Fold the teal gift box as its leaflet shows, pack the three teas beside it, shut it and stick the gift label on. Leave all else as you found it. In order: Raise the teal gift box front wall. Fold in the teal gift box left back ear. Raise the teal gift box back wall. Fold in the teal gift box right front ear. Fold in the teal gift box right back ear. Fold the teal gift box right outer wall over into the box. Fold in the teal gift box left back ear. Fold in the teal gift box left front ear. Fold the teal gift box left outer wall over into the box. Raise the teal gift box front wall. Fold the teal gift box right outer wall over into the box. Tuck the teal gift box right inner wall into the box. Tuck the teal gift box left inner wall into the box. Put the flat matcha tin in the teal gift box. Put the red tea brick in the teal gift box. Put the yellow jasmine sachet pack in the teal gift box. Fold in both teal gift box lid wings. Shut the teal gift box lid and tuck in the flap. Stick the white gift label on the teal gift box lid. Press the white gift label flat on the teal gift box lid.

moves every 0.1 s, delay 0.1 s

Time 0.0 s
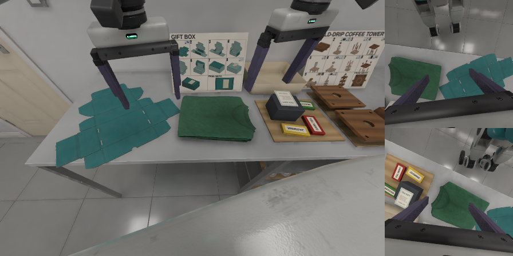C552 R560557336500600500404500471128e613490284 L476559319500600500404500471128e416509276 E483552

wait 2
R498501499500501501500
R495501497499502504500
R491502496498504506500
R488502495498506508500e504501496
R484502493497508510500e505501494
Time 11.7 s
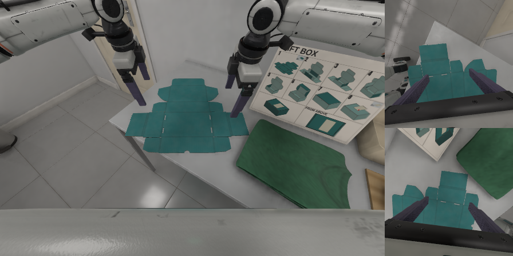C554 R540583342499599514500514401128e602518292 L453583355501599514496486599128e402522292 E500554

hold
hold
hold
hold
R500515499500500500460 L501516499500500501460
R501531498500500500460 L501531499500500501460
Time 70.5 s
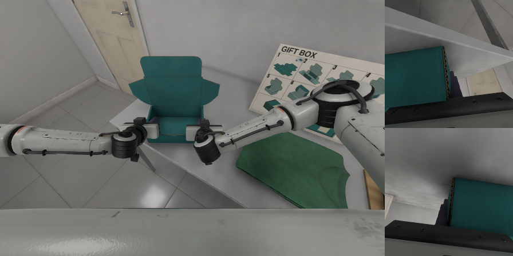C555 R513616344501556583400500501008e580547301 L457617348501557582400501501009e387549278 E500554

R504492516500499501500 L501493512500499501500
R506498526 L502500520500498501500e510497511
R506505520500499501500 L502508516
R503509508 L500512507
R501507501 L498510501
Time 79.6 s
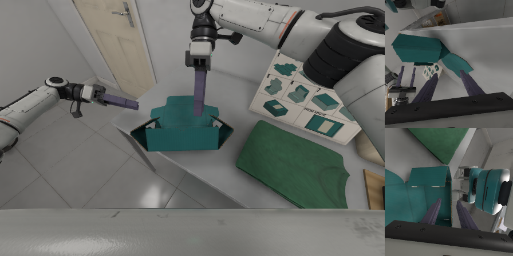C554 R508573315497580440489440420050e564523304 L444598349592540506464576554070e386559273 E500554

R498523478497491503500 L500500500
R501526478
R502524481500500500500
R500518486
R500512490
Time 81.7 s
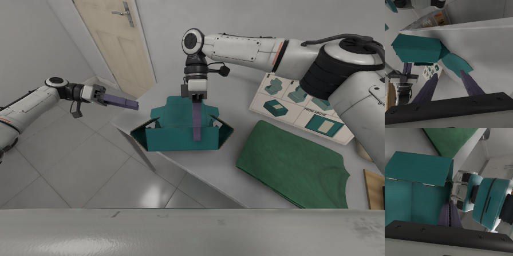C554 R507587302502577436502436423002e567530304 L444598349592539506464576554070e386559273 E500554

hold
hold
R500504494505500500500
R501508487511500500500
R501511483515500500500e521485497
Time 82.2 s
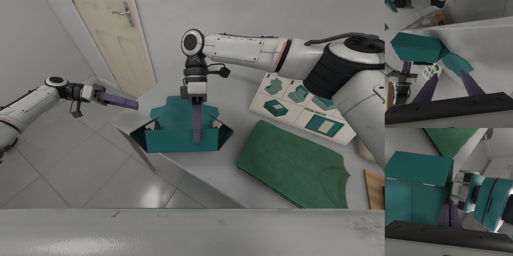C555 R507589300502581441502441419002e568529304 L444598350592539506464576554070e387559273 E500554

R501514482517500501500
R501518482518500501500
R501521483519500500500
R501523484520500500500
R501524484519499500500
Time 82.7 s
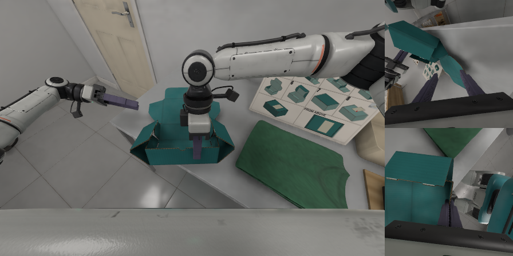C554 R507599291500596473502473404002e579522302 L444598350592539506464576554070e387559273 E500554

R501524486518499500500
R500523488517500500500
R501519491515500500500e484494502
R501515494512499500500e484495502
R500509497506500500500
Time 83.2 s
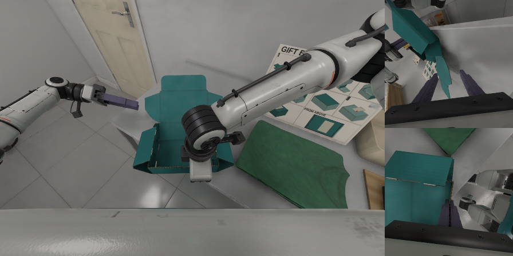C554 R507611284499600507502507400002e575519302 L444598350592539506464576554070e387559273 E500554

hold
hold
hold
L507502500500501499500
L516504501
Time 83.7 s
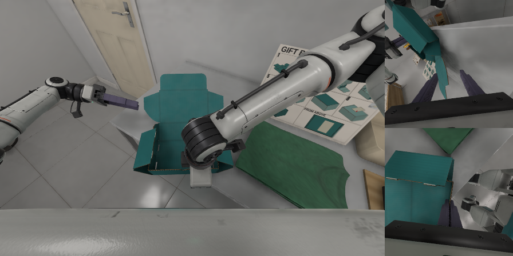C554 R507612284499600510502510401002e573519303 L444598350592539506464576554070e387559273 E500554

L529504501500502498500
L539501501500503496500
L545500502500503496500
L545499502500502496500
L543499501500503495500e515507509
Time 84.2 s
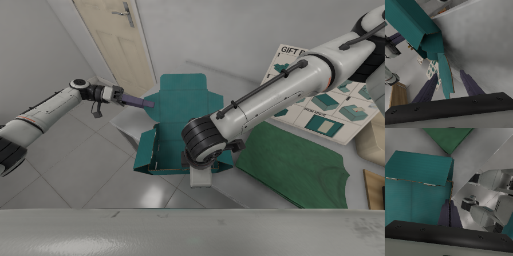C554 R507612284499600510502510401002e573519303 L463599350594534501471578556070e392563277 E500554

L537499499502504495494
L522490492511503496500
L508482482520503496487
L500478476525504496500
L500480472527505497488
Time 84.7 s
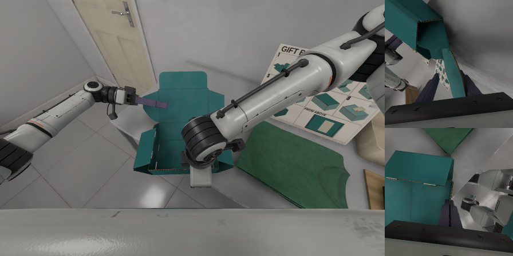C554 R507612284499600510502510400002e573518303 L476594345596526501481566573057e393567275 E500554

L501483470527505498500e478499472
L501485469527506498494e481499473
R500500500501500500500 L501487468526506498500e483499474
L501491468525506498495e485499474
L500494471522505499500e488499477
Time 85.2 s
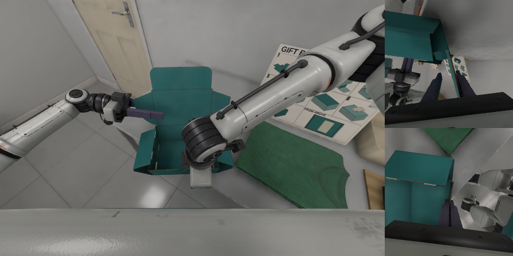C554 R507612284499599510503510401002e572518303 L477586329597522504491522597039e382567260 E500554

R500500501500500500500 L500497477518505499460e491499482
L500499487510503500500
L500500496503501500500
hold
hold
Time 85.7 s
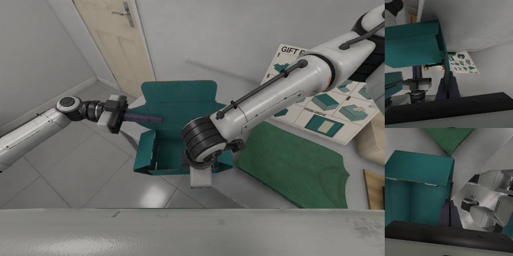C554 R507612284499600510503510401002e572518303 L477585321598521504496499600003e377566252 E500554

hold
R500497502500500500500 L500498502
R499495506 L499496508500501500500
R496496521 L498497522
R494499536 L497499536
R495499542499500501500 L498500542
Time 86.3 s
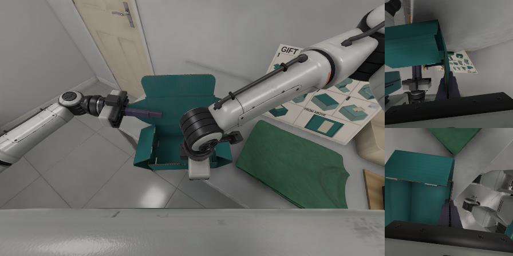C554 R506611290500600510503510400002e573518303 L476584328598520503497499600002e380567256 E500554

R496498542500500501500 L499499542500501501500
R496498542e500501500 L498499542e525496536
R496499544501501500500e497501501 L497499544e528493537
R496499543e495503501 L497500544500500500500e533490539
R496499540 L498501542e536486539
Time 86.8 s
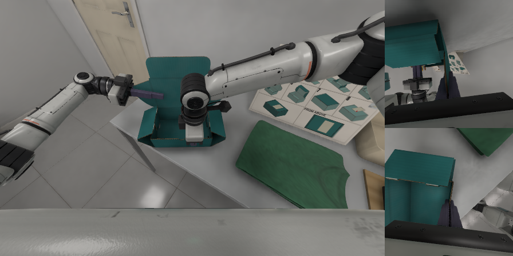C554 R504611314500600508501508400002e575520302 L474583352598521501499499600003e394568275 E500554

R498502527 L499505529500500501500
R499506513 L501509515
L500508505
R499501501501500500540 L500503501
R500500500501500500540 L500501500
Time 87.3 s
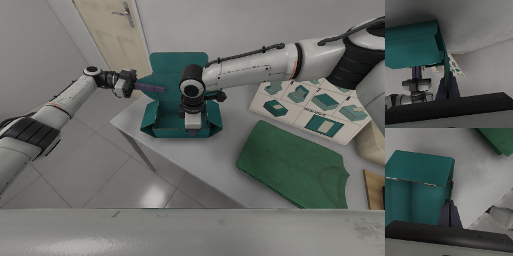C554 R503612324499600509501509400002e573523303 L474586362598521501499500600002e407563288 E500554

R500500500500500500540
R500500500500500500540
R500500500500499500526
hold
R500500500
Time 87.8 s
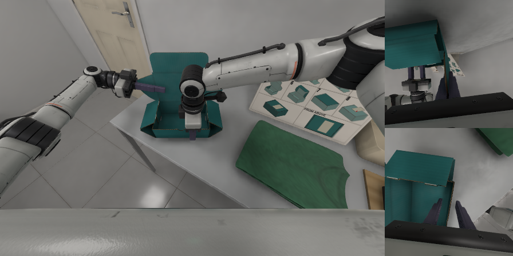C554 R503612324499600509501509400042e573523303 L474586362598521501499500600002e407563288 E500554

hold
hold
hold
R501476501 L500501499
R502454502499502501500 L500501498
R505457503495511504500 L500501497
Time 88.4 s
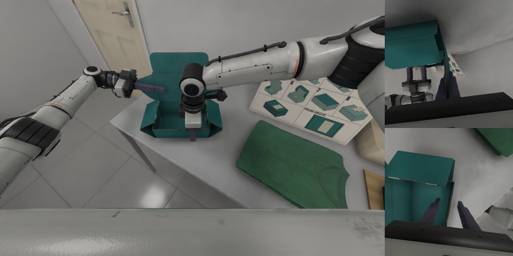C555 R503608324499600509501509400056e573521303 L474586362598521501499499600002e407563288 E500554

R508470503491520508500e521492494 L499501497
R512476505489524510500e526496493
R516479506489525511500e530501492 L500501499
R519483507489525511500e533505490
R522487509488525511500e532507489
